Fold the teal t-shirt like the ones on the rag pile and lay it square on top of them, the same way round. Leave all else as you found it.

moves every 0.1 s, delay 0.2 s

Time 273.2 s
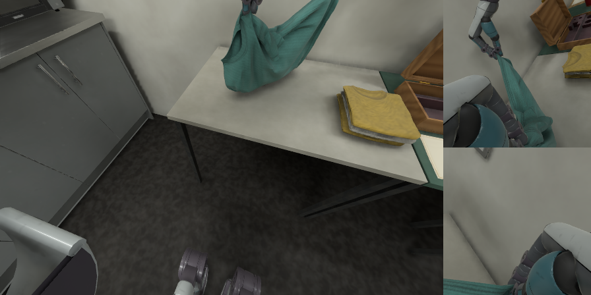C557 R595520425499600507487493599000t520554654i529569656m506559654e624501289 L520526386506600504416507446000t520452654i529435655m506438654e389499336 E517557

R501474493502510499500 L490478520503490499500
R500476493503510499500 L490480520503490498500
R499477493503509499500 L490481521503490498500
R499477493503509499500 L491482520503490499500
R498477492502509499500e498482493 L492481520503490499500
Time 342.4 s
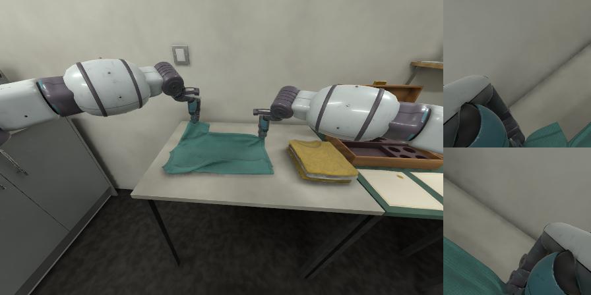C535 R553588415500599513505487599000t520548654i531562655m506563654e633532297 L470572423503599512478512403000t519450654i525433655m505438654e378524312 E503535

R501497491506500500500 L500492478505492499500e488495490
R500498491506500500500 L501494478505492500500
R500498491506500500500e509500491 L501495479505492500500
R501500491505500500500 L500498479505492500500
R501500491505500500500 L500500479505492500500
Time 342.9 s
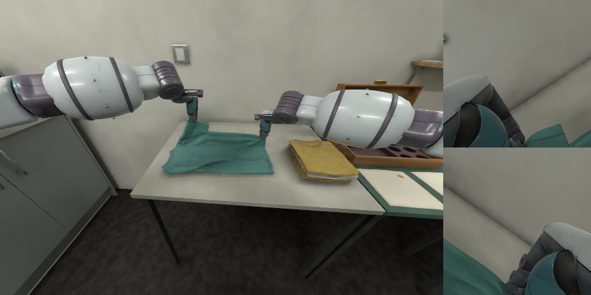C535 R553585411501597523505477597000t520548654i531562655m506563654e638533293 L470567413501598521492521403000t519451654i525433655m505438654e372521307 E503535

R500502491506500500500 L501504480504492500500
R501504491506500499500 L501507481504492501500
R501505491506500499500 L501509480505491501500e501503501
R500505491506500500500 L501511480505491501500e500504501
R500505491506500500500 L500512481505492501500e504503503
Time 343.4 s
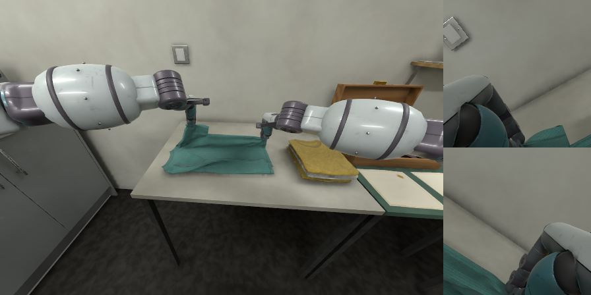C535 R554586407502594533504467594000t520548654i531562655m506563654e642535289 L470568403498595530506530405000t519451654i525433655m505438654e370523305 E503535

R500507491505500500500 L500514482504492501500
R500505493505500500500 L501512484504492501500
R500506493505500500500 L501513485504493502500
R500505494505500500500 L501512485503494502500
R500504495504500500500 L501512486502495501500
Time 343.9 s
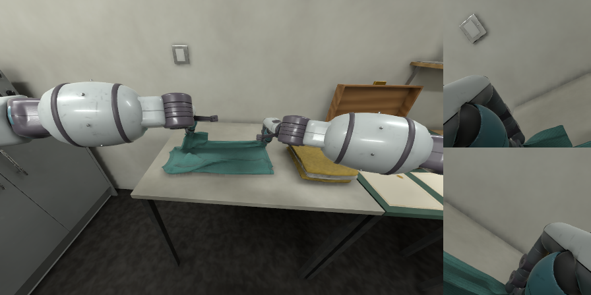C535 R554589403502591542504458591000t520548654i531562655m506563654e645539286 L469574394493592538519539410000t519451654i525433655m505438654e370526306 E503535

R500504495503500500500 L501511487502495501500
R499505495503500500500 L501512487502495501500e505504505
R499505495504500500500 L501511488502496501500e507503505
R500505496504500500500 L500511489502496502500e506504505
R501504496503500500500 L500511489502496501500e507506505
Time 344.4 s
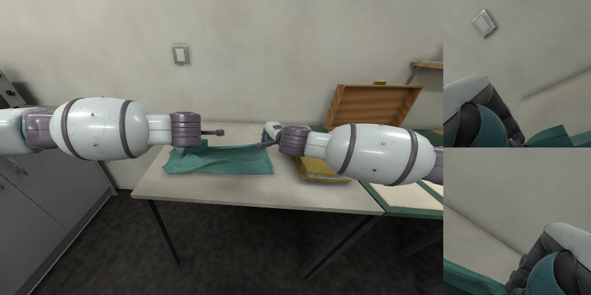C535 R554591400502588548504452588000t520548654i531562655m506563654e646543283 L470580387488590542526543414000t519451654i525433655m505438654e373529308 E503535

R500505496503500500500 L500511490502496501500
R500503497503500500500 L501511491502496501500
R500504497503500499500 L501511492502497501500
R501504498 L501511492501497501500
R500505498502500500500 L500509493501497501500
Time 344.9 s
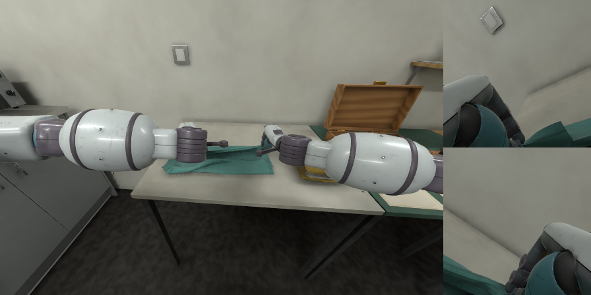C535 R554593398502585553504447585000t520548654i531562655m506563654e647546282 L469585382483588544531547418000t519451654i525433655m505438654e375532311 E503535

R500503498502500500500 L500509494501497501500
R500502499502500500500 L500506496
hold
hold
hold
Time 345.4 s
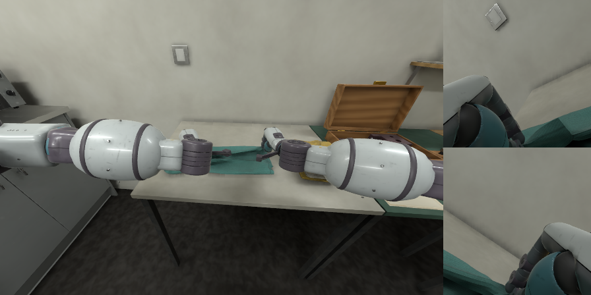C535 R554594398503583556504444583000t520548654i531562655m506563653e648548281 L469589378480587545534549420000t519451654i525433655m505438654e377536312 E503535

hold
R500502499 L500503499502501500500
R500504498e501499499 L500506497503502500500e498500499
R500506497e501500499 L499510496503503501500
R500505497501500501500e500502499 L499510496503503501500
R500506497 L499510495502503501500
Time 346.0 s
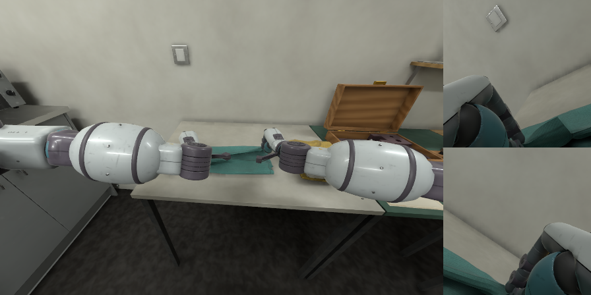C535 R554596397503583556504444583000t520548654i531562655m506563653e648548280 L469591378481586548533552421000t519451654i525433655m505438654e377536312 E503535

R500505498 L499509496502503501500
R500503499
hold
L500500500
hold
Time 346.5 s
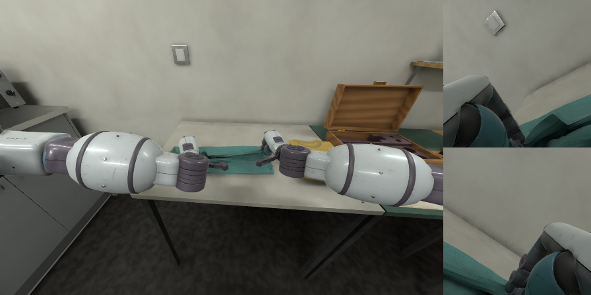C535 R554598396502582557504443582000t520548654i531562655m506563653e648549280 L469595376482584551528555421000t519450654i525433655m505438654e375538311 E503535

hold
Rt505530487i497481491m500494496 Lt506470487i503520491m502508495
Rt503513494i498499499m500504499 Lt504488494i503507496m501496498
Rt502493499i499513500m500514500 Lt503508499i504490500m501483501
Rt501485500i498518501m500518501 Lt503516500i504484501m501485500
Rt502482501i498520500m500517502 Lt502518501i504484501m500483501
Rt500487501i499513499m500509501 Lt500512501i502490500m500492500
Rt500496500i500504499m500502500 Lt500504500i501498499
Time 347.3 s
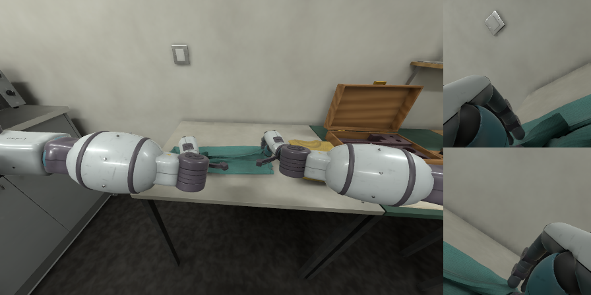C535 R554598396502582557504443582016t521541653i530575655m506578654e648549280 L469595376482584551528555421016t522459653i529422655m506424654e375538311 E503535

Rt500498500
Ri500498500m500499500 Lt500499500
Ri500499500
Rt500498501
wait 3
R500501499t500497500 L500500499
R500501497 L501500496500501500500
R500501495499500500500 L501500494499502499500
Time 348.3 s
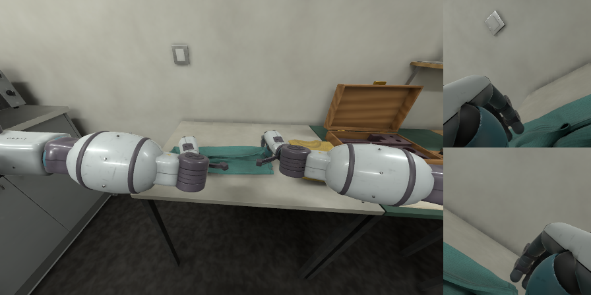C535 R554597396502582557504443582027t521535653i530582654m506582654e648549280 L469595376482584551528555421029t522466653i530417654m506418654e375538311 E503535

R500500493 L501500492499502499500
R500500493499500500500t500496501 L500499492498502499500
R500500492498500500500 L500500492498503500500
R499499492 L500499493498503500500
R499499491498500499500 L499500492498503499500
